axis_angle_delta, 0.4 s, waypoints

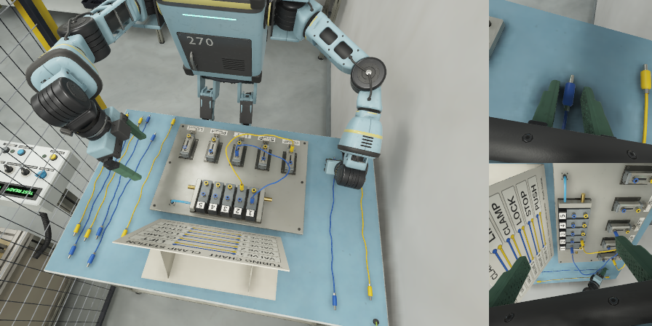R 622 -84 338, -9 36 -93, -97 -24 1, 110. L 349 505 10, -70 0 -71, 0 100 0, 28. Base. Camera 944 226 911, -51 -7 -86, -15 99 1

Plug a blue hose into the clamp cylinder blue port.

right position: 0.0 0.1 0.0
left position: 0.0 0.0 -0.3; gripper: 0.0
base: 0.0 0.0 0.0
